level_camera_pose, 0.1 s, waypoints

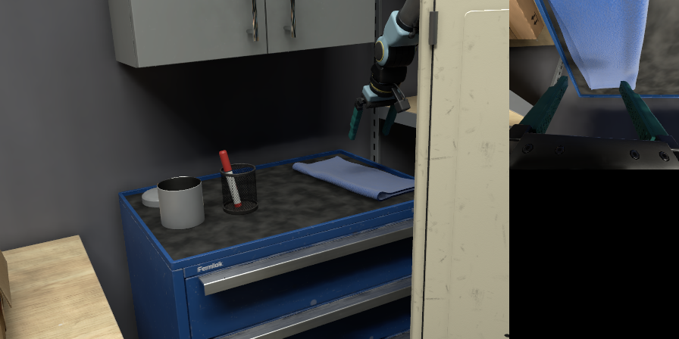R 265 340 1334, -13 86 49, -96 1 -27, 80. Camera 471, -2 30 95, 100 6 0
R566585584487586549404501473080

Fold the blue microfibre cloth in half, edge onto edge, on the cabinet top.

R566585583488586549403501474080
